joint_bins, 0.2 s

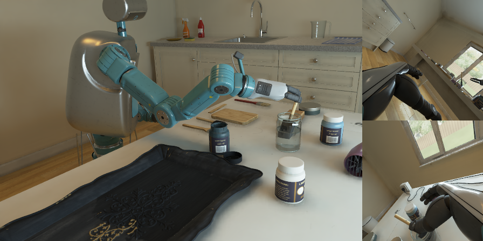R joints 62 28 39 76 39 -80 32, 669 -534 958, 64 64 -41, 69 -72 -5, 59, tips 15 9 125, 21 84 126, 4 84 125. L joints -21 34 -29 110 11 29 86, 313 91 692, 26 -96 1, -96 -26 -2, 96, tips 15 12 123, 21 -106 124, 4 -106 125. Torso joints 157. Camera 311 -1422 1220, 4 94 -34, 100 -7 -7

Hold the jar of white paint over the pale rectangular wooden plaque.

125 129 131 129 126 132 129 163 128 127 128 128 130 128 128 129 128 128 128 128 128 128 128 128 255 128 128 128 128 128 128 128 128 128 128
